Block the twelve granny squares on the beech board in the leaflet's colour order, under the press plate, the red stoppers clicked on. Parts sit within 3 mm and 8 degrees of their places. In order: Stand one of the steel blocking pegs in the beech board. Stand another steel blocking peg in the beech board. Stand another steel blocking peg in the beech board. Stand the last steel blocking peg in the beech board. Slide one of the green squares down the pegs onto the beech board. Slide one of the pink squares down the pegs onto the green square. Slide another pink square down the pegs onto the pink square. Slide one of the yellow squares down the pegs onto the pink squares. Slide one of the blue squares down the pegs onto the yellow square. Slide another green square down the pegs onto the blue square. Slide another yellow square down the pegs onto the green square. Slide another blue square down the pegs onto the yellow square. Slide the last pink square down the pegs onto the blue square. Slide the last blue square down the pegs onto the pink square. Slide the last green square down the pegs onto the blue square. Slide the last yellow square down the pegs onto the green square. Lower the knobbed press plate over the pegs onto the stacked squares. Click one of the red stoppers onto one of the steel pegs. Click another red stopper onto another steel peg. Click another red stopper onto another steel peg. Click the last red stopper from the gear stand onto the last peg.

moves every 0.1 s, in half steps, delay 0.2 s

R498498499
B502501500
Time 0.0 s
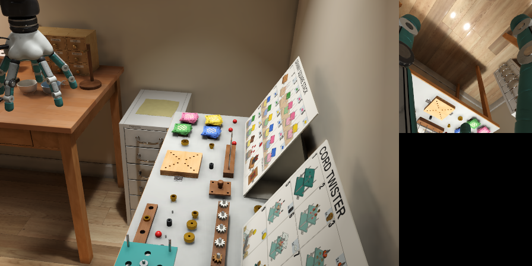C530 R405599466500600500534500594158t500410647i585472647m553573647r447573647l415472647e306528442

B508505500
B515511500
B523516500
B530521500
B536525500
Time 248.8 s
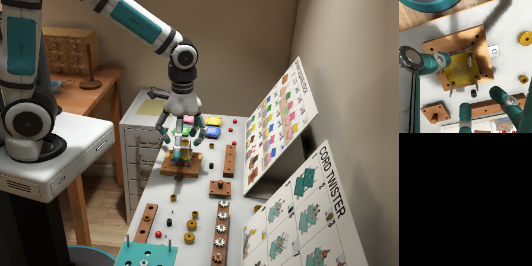C530 R493640490500600500598500522069t500458647i613463629m525534647r475534647l389464631e407527469

R531502567500502500500
R536512574500506500500
R535514576503506499500
R536514574503506499500
R536514574501506498500
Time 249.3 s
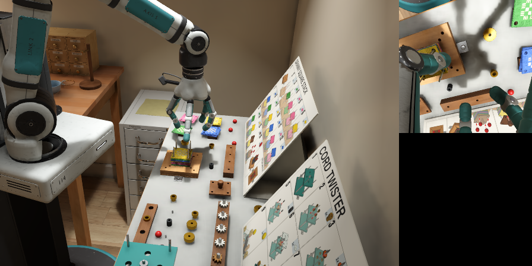C530 R501639506500600499598500519069t500458647i613463629m525534647r475534647l389464631e415528473

R535514576501506498500
R533514575501506498500
R533514572
R531520564502504501500
R526528554502504501500
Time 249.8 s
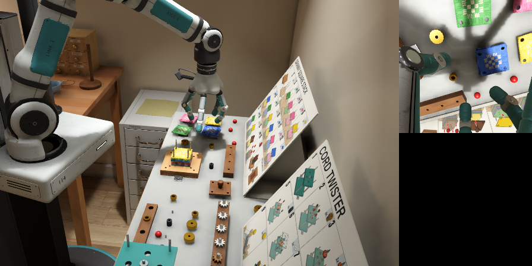C530 R511643526500600499599500514069t500458647i613463629m525534647r475534647l389464631e429533483

R516536538
R507544519
R500544504
R496538500501500498500
R496528500
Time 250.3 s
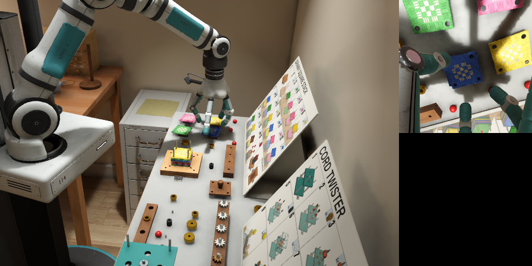C530 R516654537499600500599501512069t500458647i613463629m525534647r475535647l389464631e440541492

R498520499
R498514499
R498508499
R498504499
R498502499
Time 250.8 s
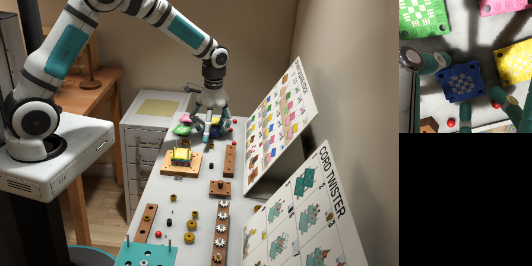C530 R516660537500600500599500512069t500458647i613463629m525534647r475535647l389464631e442542493

hold
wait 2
R498500499
Rt500502500m498498500r502498500
Rt500505500m496495500r504495500
Rt500505500
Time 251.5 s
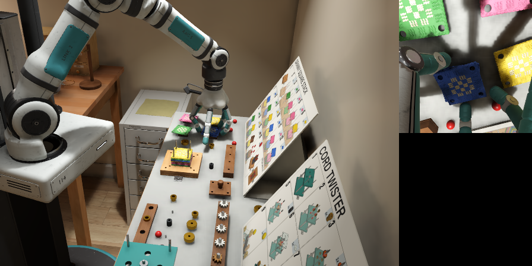C530 R516661537500600500599500512069t500458647i613463629m525534647r475535647l389464631e442543493

Rt500505500m496495500r504495500
Rt500505500m496495500r504495500
Rt500503500m496495500r504495500
Rt500502499m499498499r502497499
Rt500506498i497501503m497496498r503495498l500500499
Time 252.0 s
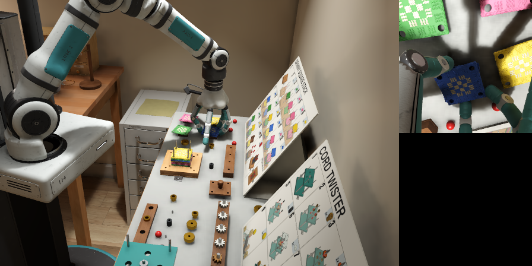C530 R516661537500600500599500512056t500463647i613463629m521529648r479529648l389464631e442543493

Rt500508497i494502505m497495497r504494497l504501503
Rl507502506
Rt500508497i494502505m496495498r504494497l506502505
Ri494502505l504501503
Ri494502505l503501502
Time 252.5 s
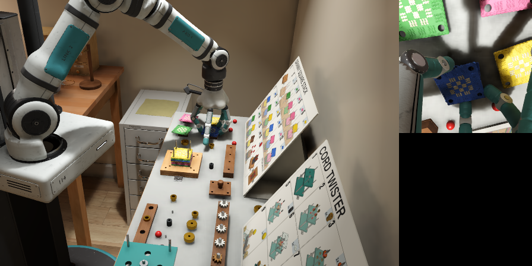C530 R516661537500600500599500512053t500464647i607465634m520527646r479528647l396466637e442543493

Ri494502504r504493498
R498496499i494502504l502501502
R498492499i494502504l503501502
R498486499i493502504m497496499
R497484501i493502504l501500500
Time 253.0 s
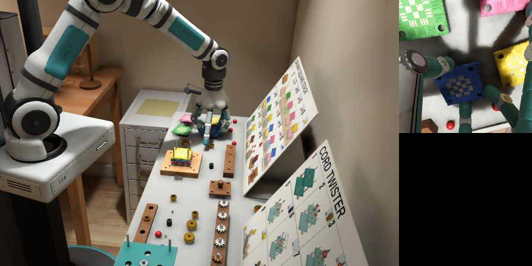C530 R516661537500600500599500512053t500464646i598468640m519527646r479528647l400467640e442543493

R497480501
R498476499i496502502
R497470498
R497462498
R497452498
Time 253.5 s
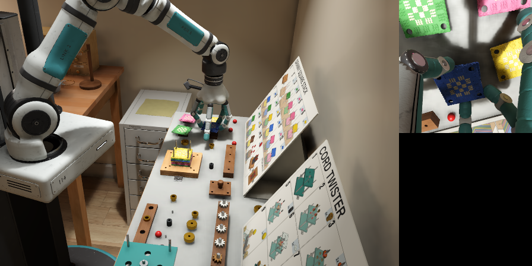C530 R516656537500600500599500512053t500464646i591470644m519527647r479528647l405469643e441541492

R494448491
R485452472500498500500
R476460452500496500500
R469474436500496500500
R467486425500496500500
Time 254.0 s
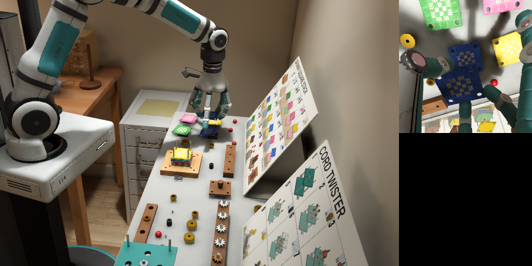C530 R514644534500600500599500513053t500465646i590471645m519527647r479528647l405469643e435537488

R464488421500496500500
R463486420499494502500
R460486421
R462488422498496499500
R464492426498496499500
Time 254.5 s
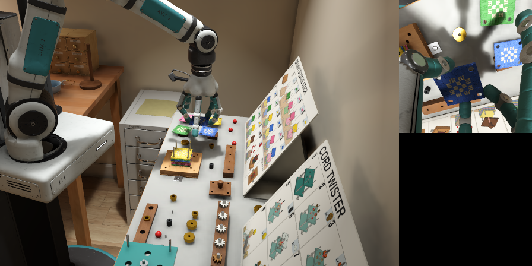C530 R504640511500600501598500518053t500465646i590471645m519527647r479528647l405469643e420529476

R467496432499496502500
R472502440
R474506446
R478510456
R482510468
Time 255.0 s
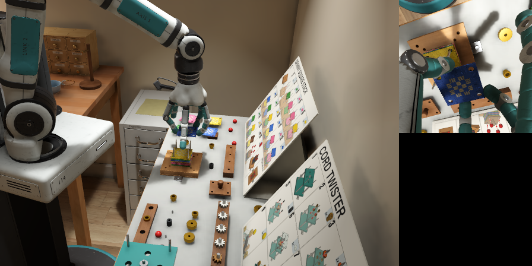C530 R496640495500600501598500521053t500465646i590471645m519527647r479528647l405469643e411527471

R490510482
R494508494
R497506498
hold
hold
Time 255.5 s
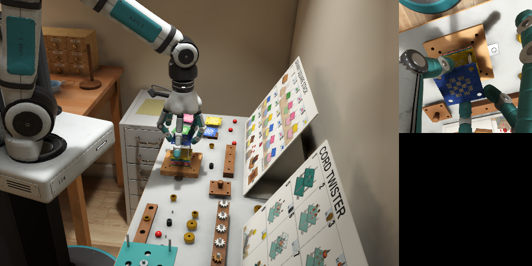C530 R493642489500600500598500521053t500465646i590471645m519527647r479528647l405469643e408527469

R498500499
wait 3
Ri499500500m497497498r504492497
R498502499
R498504499
R499506497
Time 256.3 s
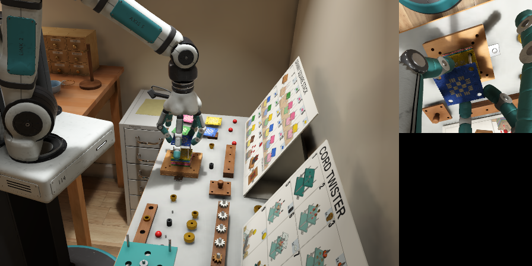C530 R493643489500600500598500520053t500465646i590471645m519527647r479528647l405469643e409527469

R499504497
R499504497
R498504499
R498504499
R498504499
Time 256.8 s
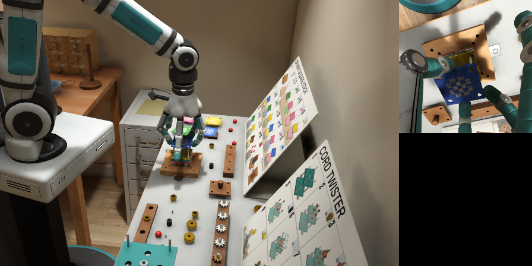C530 R494645489500600500598500520053t500465646i589471645m519527646r479528647l405469643e410527470

R498504499
R498502499
R498502499m499497499r506492497
R498502499
R499502497
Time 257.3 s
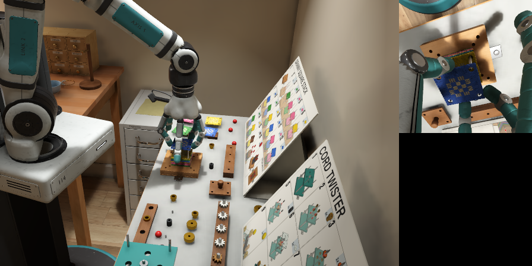C530 R493646489500600500598500520053t500465646i589471645m519527646r479528647l405469643e411527470

R499502497
R498502499
hold
R497502498
R497502498
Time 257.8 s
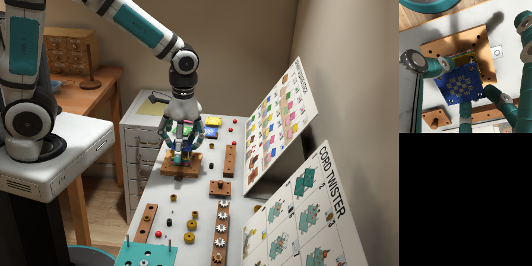C530 R494647489500600500598500520053t500465646i589471645m520527646r480528647l405469643e411527470

R498504499
R498504499
R498506499
R498506499
R498506499
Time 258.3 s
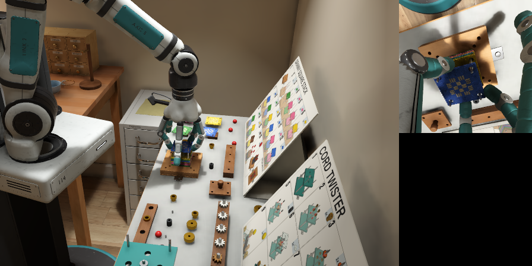C530 R493648489500600500598500520053t500465646i589471645m520527646r480528647l405469643e412527470

R498506499
R498508499
R498508499
R498508499
R498508499
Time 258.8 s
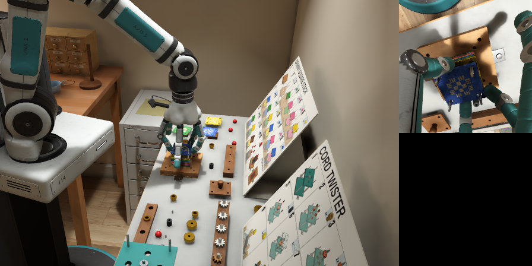C530 R493651489500600500598500520053t500465646i589471645m520527646r480528647l405469643e414528471

R498508499
R498506499m498498500r505491496
hold
R497500498
Rr504492497
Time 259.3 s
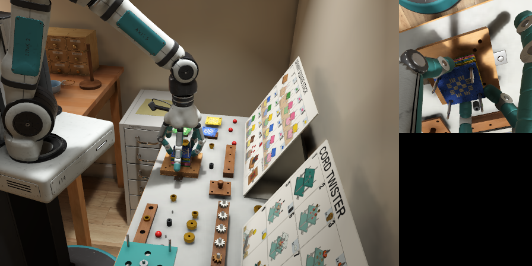C530 R493653489500600500598500520053t500464646i589471645m520527647r480528647l405469643e415528471

hold
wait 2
Rt500504499m499499500r502496499l497499498
Rt500499500m500500501r500499500l499500500
Rm500501500r500501500
Rt500499500m501501500r500501500
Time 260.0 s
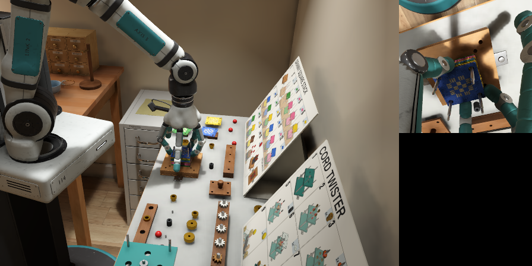C530 R493653489500600500598500520053t500464646i589471645m520527647r479528647l406469644e415528471

Rr499501500
Rt500499500i502499499m501502500r499501500
Rt500495500i506498497m503505500r497504500l496499497
Rt500494500i514495492m504506499r496504499l490497493
Ri516495490l487496491
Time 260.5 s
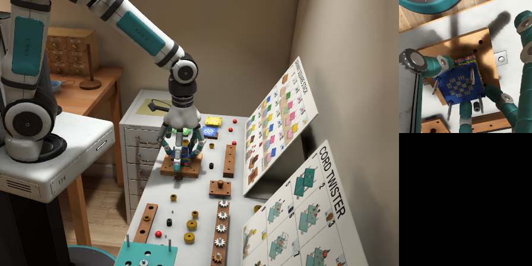C530 R493653489500600500598500520058t500462647i590471644m521529647r478530647l405469643e415528471

Rt500499500i515495490r498502500l487496490
Ri510497492l493498494
Ri507498494
Rl496499496
Ri503499497
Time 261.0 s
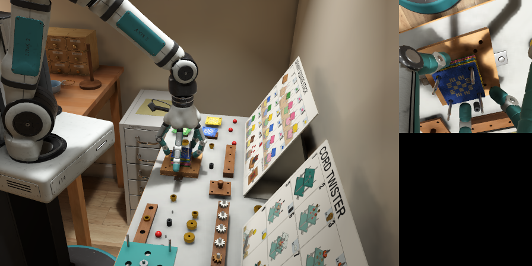C530 R493653489500600500598500520069t500457647i608465633m525534647r475534647l391465633e415528471

Rl497499497
hold
hold
R501488498
R501474498
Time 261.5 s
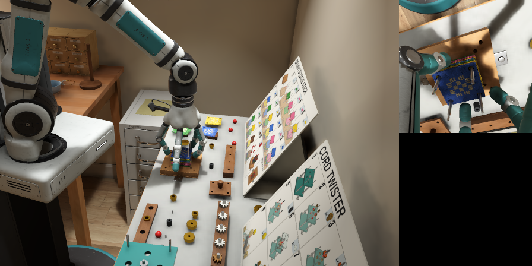C530 R493653489500600500598500520069t500458647i612464629m525534647r475534647l387464629e415528471

R499464497
R497458498
R497452498
R498450503
R499456521
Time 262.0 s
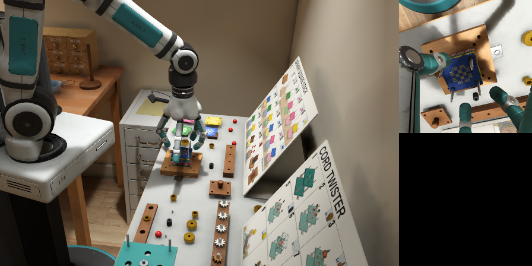C530 R493644489500600500598500520069t500458647i612464629m525534647r475534647l387464629e409527469

R499468539
R499486554500506500500
R501500562500512500500
R503506568501520498500
R502508569503528499500
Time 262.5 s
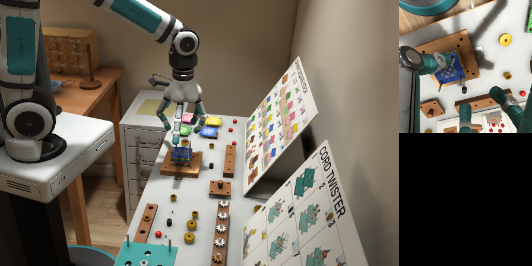C530 R494637500500600500599500516069t500458647i612464629m525534647r475534647l387464629e408527471

R502508572502532501500
R501510574502532501500
R502510577501532498500
R502510577501534498500
R500510575502534501500
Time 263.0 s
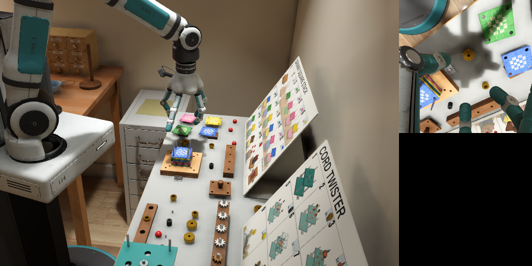C530 R495640521500600500599500487069t500458647i612464629m525534647r475534647l387464629e416529477

R500508575502532501500
R501508574501532498500
R499510573501530498500
R499510570503530499500
R500508568503530499500
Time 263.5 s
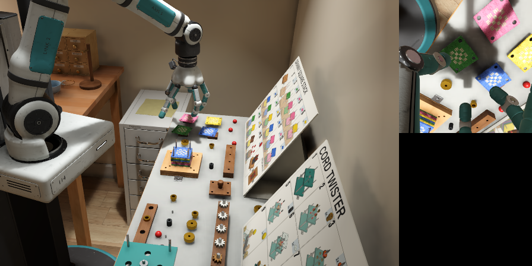C530 R495643540500600499592499460069t500458647i612464629m525534647r475534647l387464629e422531485

R501510562503526499500
R499514554500520500500
R499526535500512500500
R498540518
R499544506
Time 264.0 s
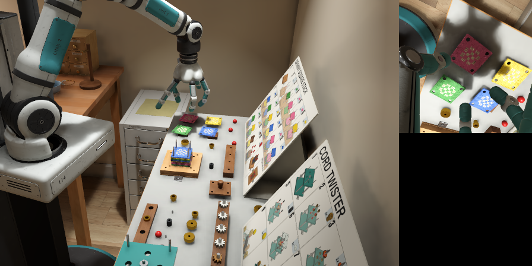C530 R496648557500600499580500439069t500458647i612464629m525534647r475534647l387464629e429537496

R497540501
R498534499
R498528499
R499520497
R498516496
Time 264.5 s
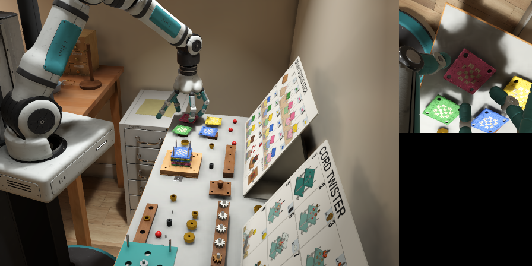C530 R496658558500600500579500439069t500458647i612464629m525534647r475534647l387464629e432540499

R498510499
R499508502
R500504500
R501502498
R499500497
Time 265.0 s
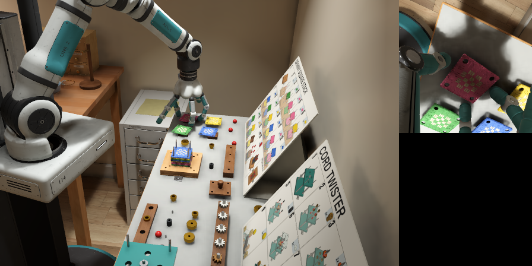C530 R496662558500600500579500439069t500458647i612464629m525534647r475534647l387464629e434541501

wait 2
Rt500502500m499499500r502498500
Rt500505500m497496500r503496500
Rt500505500r503496500
Rt500505500m497496500r503496500
Rt500505500m497496500r503496500
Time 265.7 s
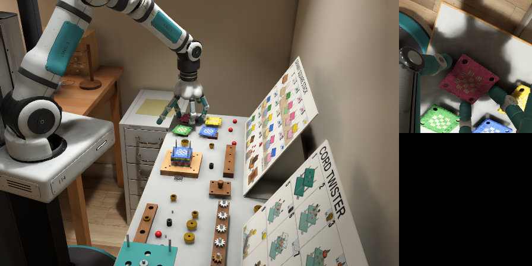C530 R496662558500600500579500439062t500462647i612464629m523532647r477532647l387464629e434541501

Rt500505500m497496500r503496500
Rt500500499m500500499r503495500
Rt500503499i500500501m498498499r502498499l501500501
Rt500507498i498501502m496495498r503496498l504501504
Rt500508498i494502505l506502505
Rt500507498i494502505m496494498r503497498l506502505
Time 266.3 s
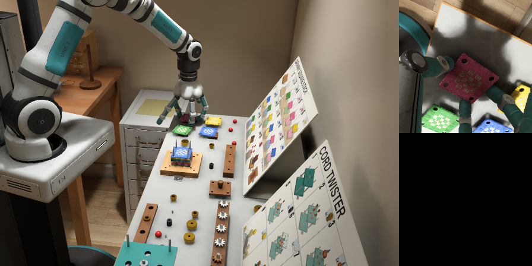C530 R496662558500600500579500439055t500464646i613463629m522530646r480527647l388464629e434541501

Ri494502505m497493498l506502505
Ri494502505l506502505
Ri494502505r502499500l506502505
R498494499i494502504m496493498l506502504
R498490499i494502504l506502504
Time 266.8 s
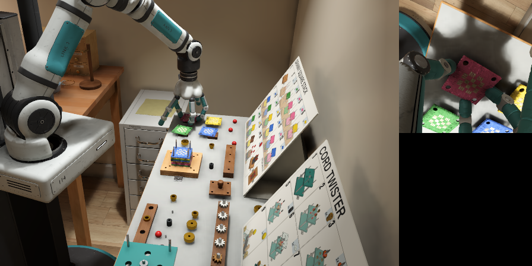C530 R496662558500600500579500439050t500468646i605466635m521529646r482525645l395466636e434541501

R498488499i493502504l505502503
R497486498i493502504l506502503
R498482499i493502504
R498478499i493502503m497492497l505501503
R500472500i495502503l505501502
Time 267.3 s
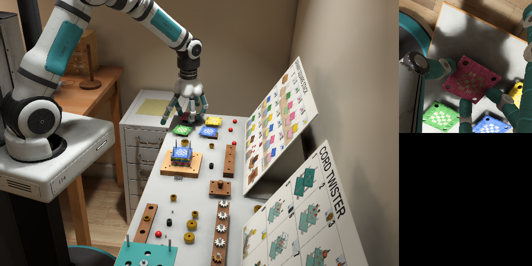C530 R496660558500600500579500439050t500468646i595469642m521529646r482525646l405469642e433540500

R498464499
R498458499
R498452496
R497450482
R495450466500498500500
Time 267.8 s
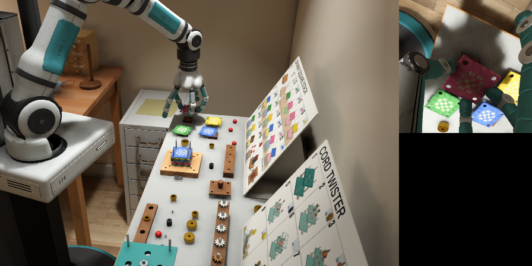C530 R496651558500600500580500439050t500467646i589471645m521528646r482525646l411471645e430538497

R495466447500494500500
R496482431500494500500
R495490421500494500500
R494490419500492500500
R495490417500492500500t500506498m495493498r501500500
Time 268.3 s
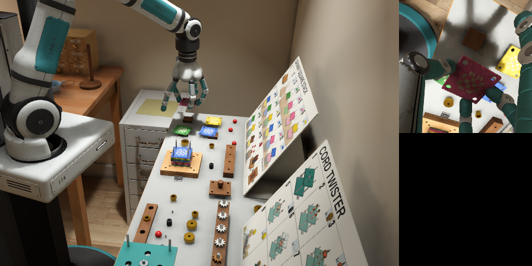C530 R495642545500600500582500442050t500467646i589471645m521528646r482525646l411471645e423532487

R496492415499492502500
R497492414497492501500
R496494415498492499500
R494492416498492499500
R494490416500494500500m496491497r501500500
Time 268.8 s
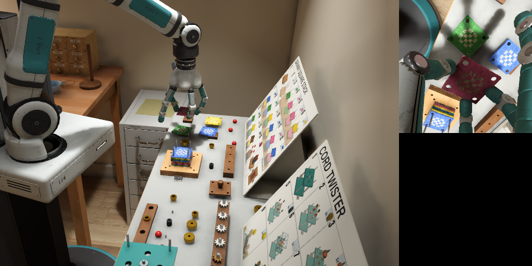C530 R494640525500600501586500448050t500468646i589471645m521529647r482526646l411471645e417529478

R494492419500494500500
R494494423497494501500
R495498429497496501500
R497502432
R498506440
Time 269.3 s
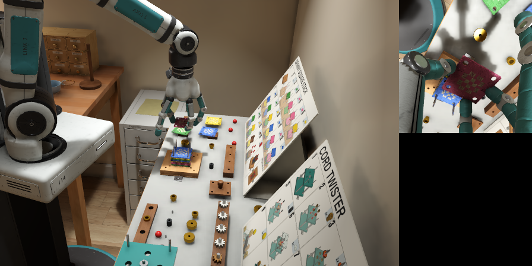C530 R493638501500600501589500454050t500468646i589471645m521528647r482526646l411471645e408527470

R495510447
R496510457
R497510467
R497508482
R497508493
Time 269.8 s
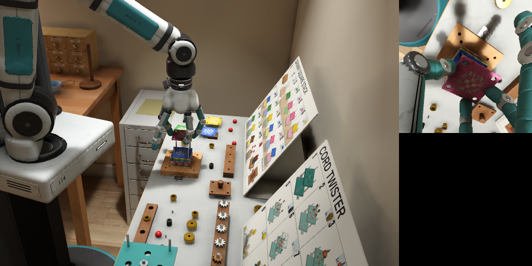C530 R492641487500600501589500454050t500468646i589471645m521528647r482526646l411471645e406526469

hold
R499502502
hold
hold
hold
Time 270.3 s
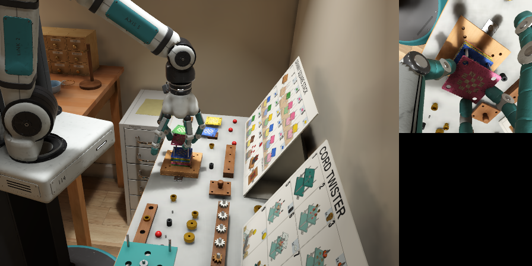C530 R492643486500600500589500454050t500468646i589471645m521528647r482526646l411471645e407527469

R498500499498502499500
R498502499495504497500r500501500
R498504499495504497500
R498504499
R498504499m495493497r502496498
R497504498
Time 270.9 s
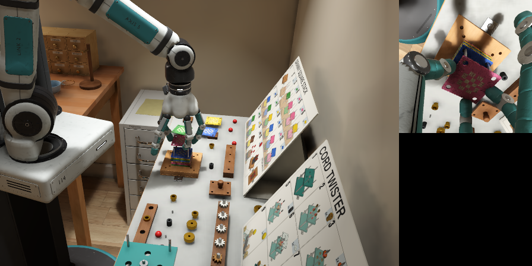C530 R492643486502600497588497452050t500468646i589471645m521528647r482526646l411471645e407527469

R497504498m496492497r500498499
R498504499
R498504499
R498504499
R499504497
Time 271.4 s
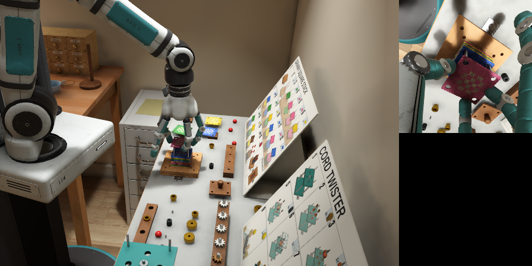C530 R492645486501600497588497452050t500468646i589471645m521528646r481525645l411471645e408527469

hold
R498502499t500505498r501500500
R498502499
R498502499
R498502499
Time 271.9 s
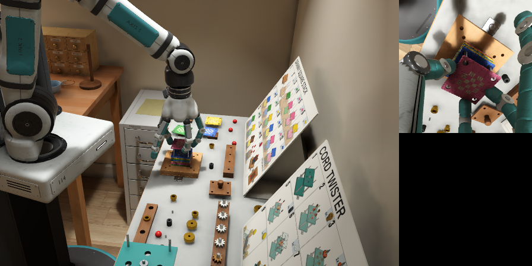C530 R492646486502600497588497452050t500468646i589471645m521528646r481525645l411471645e408527469

R498502499
Rm495492497r502500500
R498502499
R498504499
R498504499
